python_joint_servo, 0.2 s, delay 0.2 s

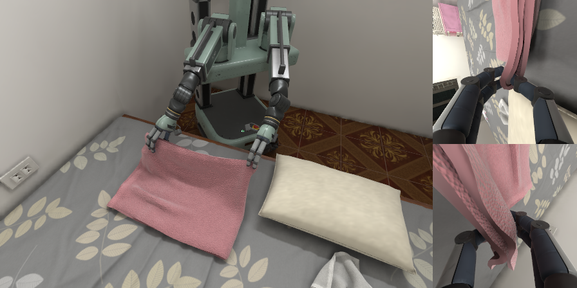R joints 42 76 10 -30 -40 41, 419 -606 117, 24 -64 -73, 31 -66 69, 5, tips 0 -12 145, 12 8 148, -12 11 147. L joints -31 80 178 36 -32 -45, 677 -296 164, 50 -66 -56, -33 45 -83, 1, tips 0 13 146, 12 -7 148, -12 -5 148. Torso joints 325. Camera 1068 -612 775, -63 28 -73, 39 92 1
right.servo_j([0.731, 1.324, 0.010, -0.521, -0.693, 0.723])
right.gripper.move(0.005)
right.move_thumb(0.000, -0.012, 0.145)
right.move_index(0.012, 0.008, 0.148)
right.move_middle(-0.012, 0.011, 0.147)
left.servo_j([-0.541, 1.405, 0.178, 0.629, -0.556, -0.781])
left.gripper.move(0.001)
left.move_thumb(0.000, 0.013, 0.146)
left.move_index(0.012, -0.007, 0.148)
left.move_middle(-0.012, -0.005, 0.148)
torso.move(0.325)

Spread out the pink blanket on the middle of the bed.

right.servo_j([0.729, 1.324, 0.010, -0.547, -0.679, 0.746])
right.gripper.move(0.000)
right.move_thumb(0.000, 0.017, 0.129)
right.move_index(0.012, -0.018, 0.134)
right.move_middle(-0.012, -0.013, 0.136)
left.servo_j([-0.542, 1.402, 0.178, 0.626, -0.547, -0.774])
left.gripper.move(0.000)
left.move_thumb(0.000, -0.019, 0.128)
left.move_index(0.012, 0.017, 0.134)
left.move_middle(-0.012, 0.021, 0.133)
